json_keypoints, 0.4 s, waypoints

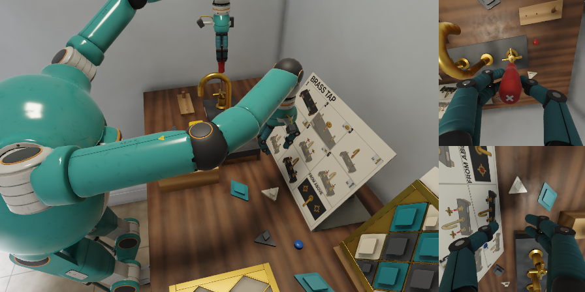R 632 -77 148, 0 0 -100, -100 -1 0, 44, tips 0 -31 146, 12 30 147, -12 30 147. L 555 310 279, 0 0 -100, 20 98 0, 19, tips 0 18 145, 12 -19 146, -12 -16 146. Base. Camera 342 -656 692, 15 74 -65, 98 -21 -2
{"right": {"points": [632.2, -77.2, 268.4, 664.2, -76.8, 148.4, 599.9, -77.5, 148.4], "thumb": [0.0, -31.2, 145.8], "index": [11.5, 30.2, 146.6], "middle": [-11.5, 30.2, 146.9]}, "left": {"points": [555.4, 309.7, 399.1, 558.9, 328.5, 279.0, 551.0, 290.6, 279.1], "thumb": [0.0, 18.1, 144.9], "index": [11.5, -19.0, 146.1], "middle": [-11.5, -16.3, 146.2]}, "base": [0.0, 0.0, 0.000]}

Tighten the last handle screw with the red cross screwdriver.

{"right": {"points": [632.5, -77.2, 269.1, 664.4, -76.8, 149.1, 600.6, -77.5, 149.1], "thumb": [0.0, -31.1, 146.0], "index": [11.5, 29.8, 146.5], "middle": [-11.5, 29.9, 146.9]}, "left": {"points": [554.2, 309.8, 396.2, 564.3, 315.6, 276.2, 543.4, 304.0, 276.2], "thumb": [0.0, 8.7, 141.6], "index": [11.5, -7.3, 142.4], "middle": [-11.5, -12.8, 145.1]}, "base": [0.0, -0.1, 0.000]}
